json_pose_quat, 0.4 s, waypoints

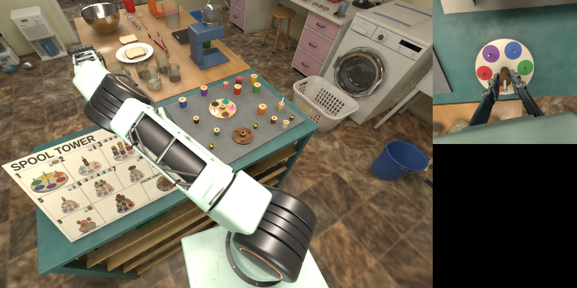R 639 322 80, -1 1 -100, -39 92 1, 27. Base. Head -18 54. Camera -11 113 696, 56 -18 -81, -30 -95 0
{"arm": {"position": [0.639, 0.322, 0.080], "rotation": [0.002, 0.201, -0.980, -0.005], "gripper": 0.027}, "base": [0.000, 0.000, 0.000], "head": [-0.306, 0.949]}

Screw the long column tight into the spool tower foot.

{"arm": {"position": [0.639, 0.322, 0.081], "rotation": [0.004, 0.363, -0.932, -0.001], "gripper": 0.042}}
